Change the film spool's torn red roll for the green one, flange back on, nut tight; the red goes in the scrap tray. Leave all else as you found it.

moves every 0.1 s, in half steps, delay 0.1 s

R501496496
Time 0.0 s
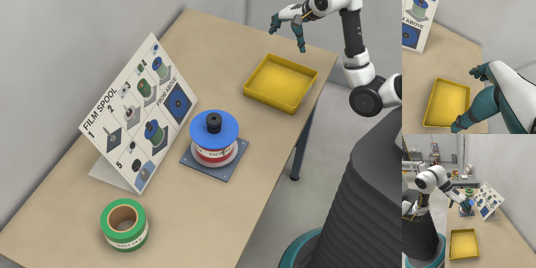C553 R552739517500600500433500574096t515488623i521606624m504606625r487607622l472604602e608754473

B500501503
B499505512
B497509525
R495498493 B495513537
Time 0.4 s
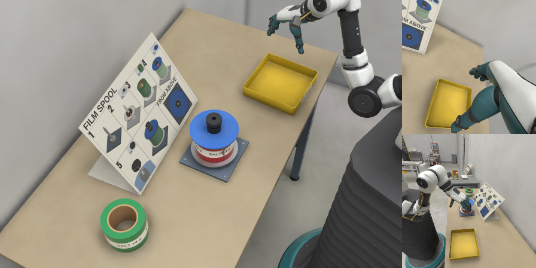C553 R550739515500600500431500572096t515488623i521606624m504606625r487607622l472604602e607754472

B494517548
B493521557
B491524566
B490526571
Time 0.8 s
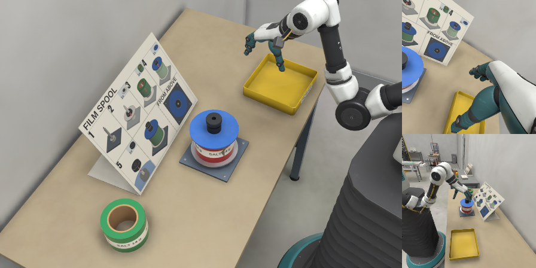C553 R531740493500600500421500561096t515488623i521606624m504606625r487607622l472604602e596754461

B490527576
B489527577
B489528577
B490527575
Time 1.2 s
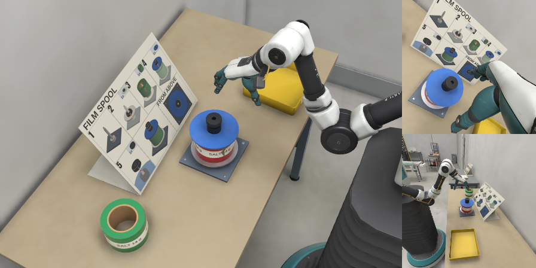C553 R511740458500600500409500541096t515488623i521606624m504606625r487607622l472604602e582754442

B491525571
B491523564
B493520555
B494516545
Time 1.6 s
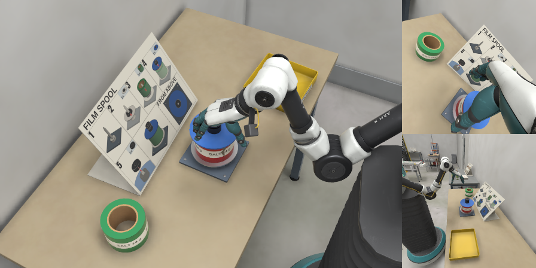C553 R501740422500600500402500522096t515488623i521606624m504606625r487607622l472604602e573754421

B496512534
B498508522
hold
hold
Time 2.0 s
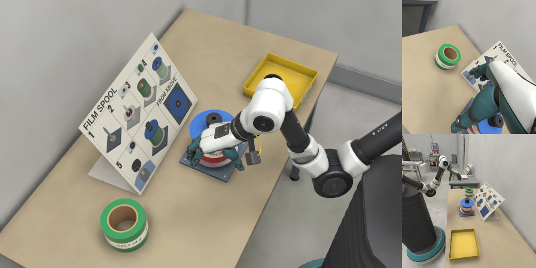C553 R498739406500600501401500513096t515488623i521606624m504606625r487607622l472604602e570754409

hold
hold
hold
hold
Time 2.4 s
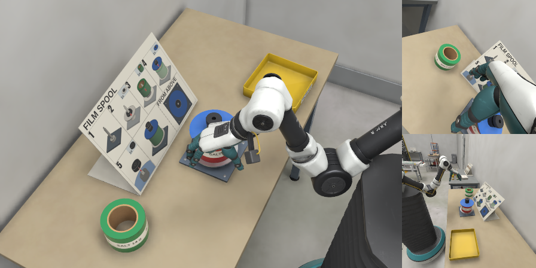C553 R498740407500600500401500513096t515488623i521606624m504606625r487607622l472604602e569754409

hold
Rr500499500
Ri501500500m501500500r500482501l500495503
Ri502500500r501452490l503467506
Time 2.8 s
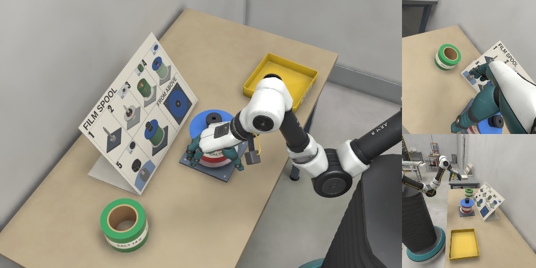C553 R498740407500600500401500513096t515488623i521606624m504606625r487606622l472604602e570754409

Rm502500500r502437461l507440489
Ri502500500r502455449l507442460
Rl502470454
Rr501498480l501494469
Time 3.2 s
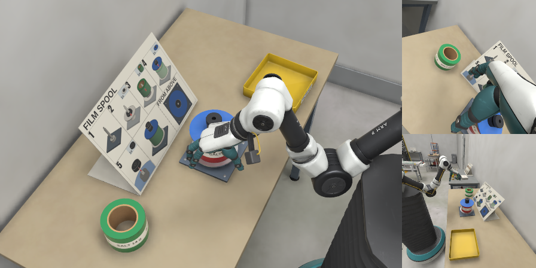C553 R498740407500600500401500513096t515488623i523605624m506606625r489540579l478539580e570754409

Rl501501491
R500498498t500504501i500496501m500496500r500500495l501500496
R487500505505498503500t500509502i500493502
R469502512512496509500t500502501i500497501
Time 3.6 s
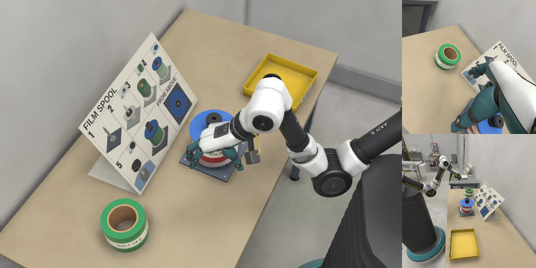C553 R498740407500600500401500513096t515490624i524603625m506604625r490540567l479539561e569754409

R448508522521496517500t499500500
R433510529526496522500t500498500m500499500
R414512539536494526500
R400514549545492532500
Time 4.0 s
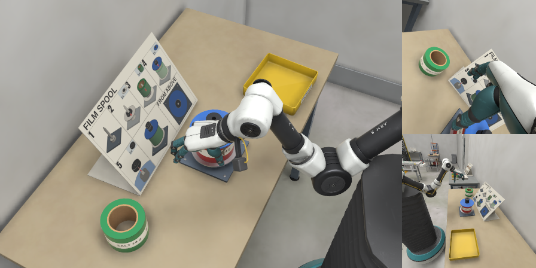C553 R485742413488598516401487509095t515491624i524601626m506602625r490540566l479539560e570755410

R394512558556492536500
R393506562565490540500
R399494565577488542500
R409484563585488544500
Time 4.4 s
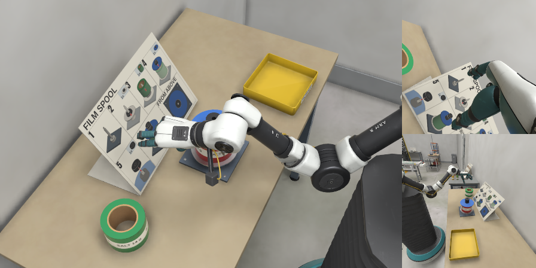C553 R462743428464577552408463491095t515492624i524601626m506602625r490540566l479539560e570755413

R427472554593488542500
R444462542596486538500
R463454523599486535500
R476452509598486530500
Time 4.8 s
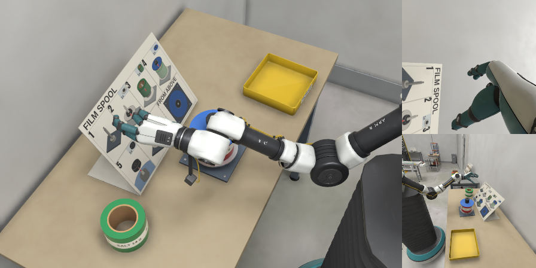C553 R446735440444519581421457456095t515492624i524601626m506602625r490540566l479539560e570757418

R487458495587486522500
R492468490572488515500
R497472487563492511500
R499478487552492507500
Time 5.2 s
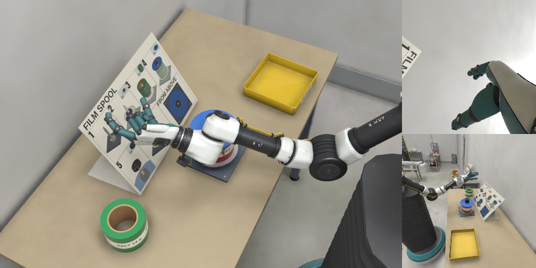C553 R443726439438464570431481430095t515492624i524601626m506602625r490540566l479539560e571757422

R500486490536496505500e500496529
R503492495524498503500e499498522
R503492496518498502500e501500506
R504492493518498502500e499500494
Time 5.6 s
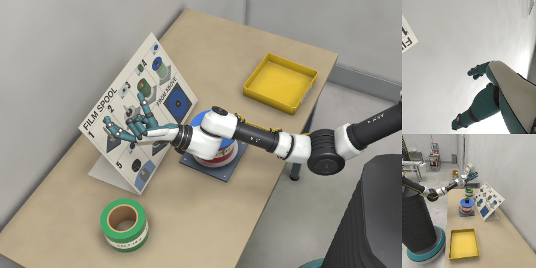C553 R442723438438446557433498425095t515492624i524601626m506602625r490540566l479539560e570757426

R504492491518498500500
R504494493518498500500
R502492492518498500500
R501492494518498500500
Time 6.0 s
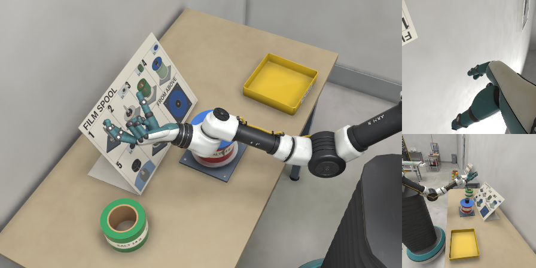C553 R442722436437439548435508424095t515492624i524601626m506602625r490540566l479539560e570757425

R503492495520498502500
R504494491536498501500
R505498487566496497500
R505504487587496494500
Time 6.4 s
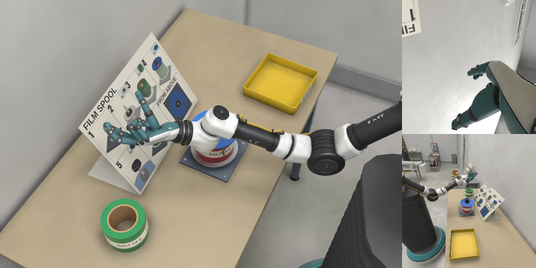C553 R443721434436430532436524427095t515492624i524601626m506602625r490540566l479539560e570757426

R505514495596500489500
R505520507597504487500
R507524518595506485500
R510526529593510483500
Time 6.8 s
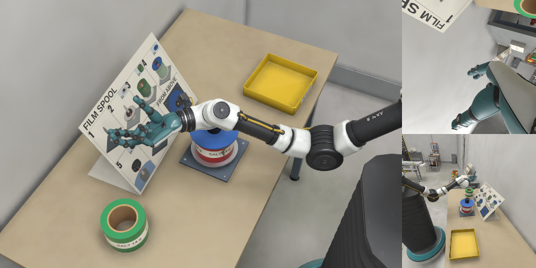C553 R443725433430431482440570461095t515492624i524601626m506602625r490540566l479539560e570756430

R512528539594512481500
R516528550593514476500
R520530559591516474500
R530530563590514472500
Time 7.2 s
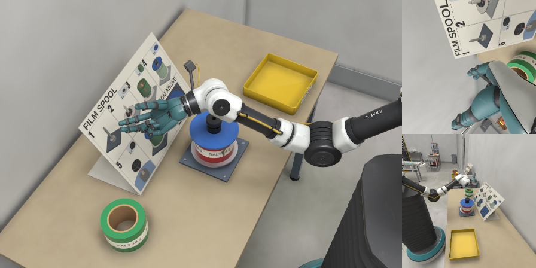C553 R445734441419467452453586520095t515492624i524601626m506602625r490540566l479539560e569755432

R536530565588512467500
R544530564588510461500
R553532562585508454500
R562534554580504449500
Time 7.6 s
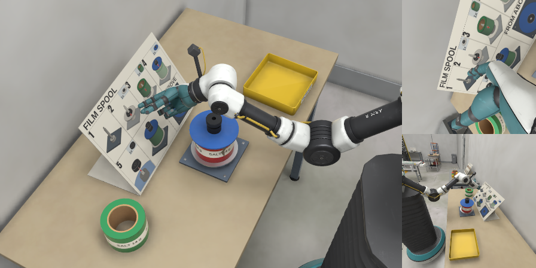C553 R453743456414521454477564573095t515492624i524601626m506602625r490540566l479539560e568755432

R572538546576500440500
R580540537569494435500
R587540526560490429500
R589538514548486426500
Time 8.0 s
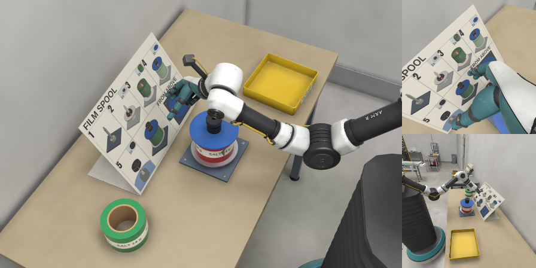C553 R470754467436573478495524597095t515492624i524601626m506602625r490540566l479539560e567754429

R585530503537486430500
R577522495527486436500
R566516489520488445500
R553510489513490456500
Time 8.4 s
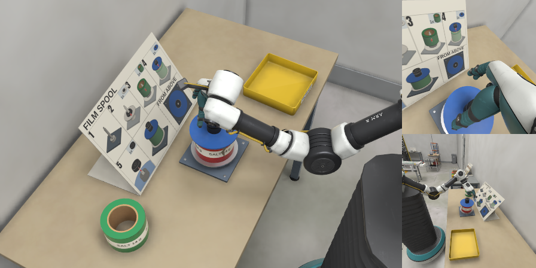C553 R488761468479598495492503600095t515492624i524601626m506602625r490540566l479539560e567754425

R541506488507492467500
R528502492504494478500
R513498497502498490500
hold
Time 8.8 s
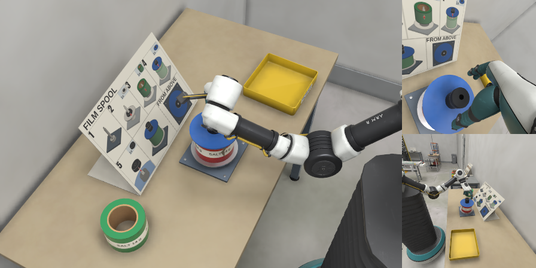C553 R497762467500600500487500599095t515492624i524601626m506602625r490540566l479539560e567754423

hold
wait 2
R503496496
R502502498t500512500i500489500m500488500
R504512501
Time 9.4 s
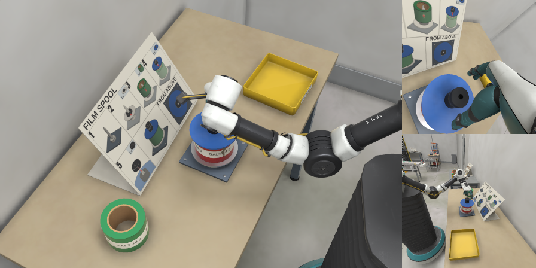C553 R497762467500600500487500599094t515492624i524601626m506601625r490540566l479539560e566753423

R504524501t500510500i500491499m500488500
R504534501t500509499i500491499m500488500
R502536498t500511500i500489500m500488500
R502528498t500512500i500488500m500488500
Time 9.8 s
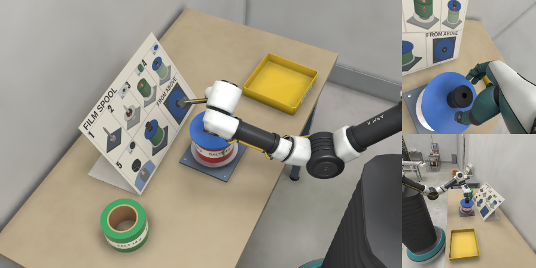C553 R497769468500600500487500599063t515507624i524586625m506584625r490540566l479539560e568755423

R501514496t500511500i500488500m500488500
Rt500510500i500488500m500489500
Rt500505500i500495500m501500500
Rt500506499i499497499m500496498
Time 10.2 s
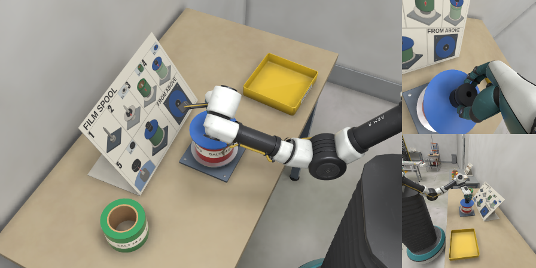C553 R497772468500600500487500599042t515517625i524574626m506574626r490540566l479539560e570757423

Rt502525494i498489497m500487495r500501498l500500498
Rt504540486i498480494m499479492r500500497l501500497
Rt505543483i498477494m499477491r500500497
R503494496t505544482i497475493m499475490r500500497l501501497
R503494495r500500497
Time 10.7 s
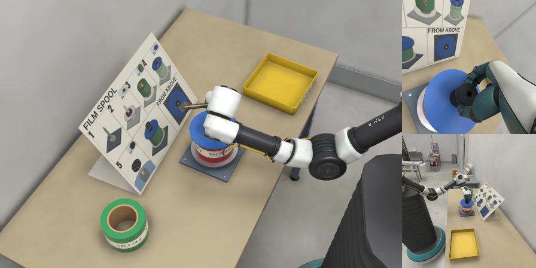C553 R497772468500600500487500599039t515520624i525574625m505574625r490540563l479539557e570757423

Rl500500498
R503494496r500500497l500500498
Rt504542483m501475491l500500498
Rt504540484i497476493m501476491r500501497l500501498
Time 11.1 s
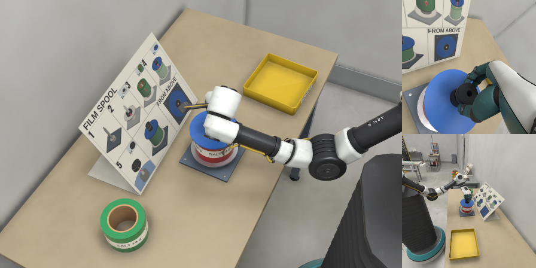C553 R497772468500600500487500599039t515520624i524574625m504574625r490540560l479539555e570757423

R503494496500498500500t504538486i497477494m501476492l500501498
R501494496500480500500t503537486m500477492r500501498
R501494496502454500500t503537487i498478494r500501499l500501499
R499494496500426500500t501536487m500478492r500501499l500501499
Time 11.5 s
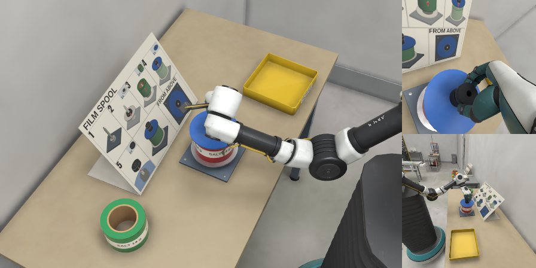C553 R497772468500600500482500598039t517520624i523574625m506574626r490541557l478541552e571758423

R499494494500406502500
R497494493500394502500t496535488i498479495m500481493r499501499
R500494492500390502500t496535488r499501499
R502494492500404502500i497480495m500480493
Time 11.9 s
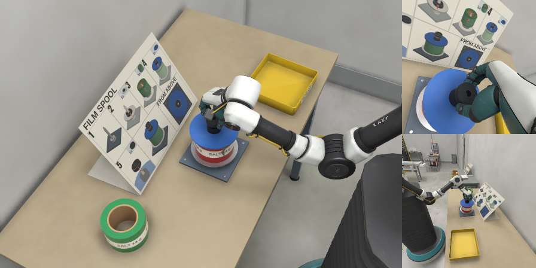C553 R497772468500600500429500571039t517519624i524574625m506573626r490542556l478542551e579764429

R503494495500424502500t502534489i498481495
R503494495500454500500
hold
Rt505533490i497483496m500480493r500501500
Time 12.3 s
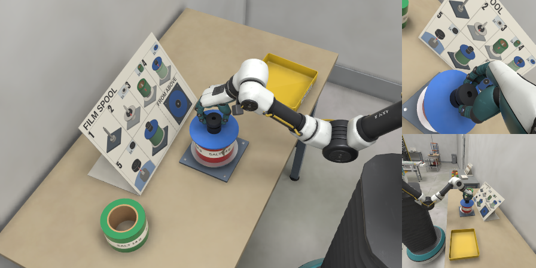C553 R497772467500600501403500523039t513519624i525573626m506574626r489542556l478542551e585765441

hold
Rt505532490m500481493
Rt503520496i499490498m500488497
Rt500503500i500498500m500498500
Rt500498500i500502500m500501500r500499500
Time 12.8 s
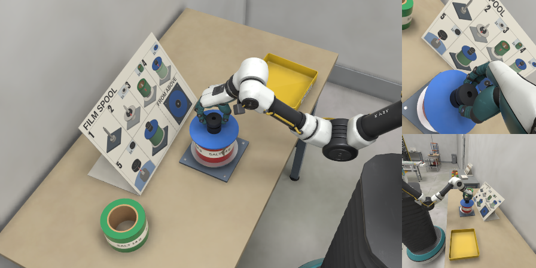C553 R497772467500600500402500522040t512519624i524573626m506574626r490543556l478542551e585765442

R503494496500500500500t500497500i500504500m500503500
Rt501492499i500507499m500507499r500499501l500499501
Rt502488500i500513500m500513499r500500503l500500503
Rt502492500i499509500r500499504l500499503
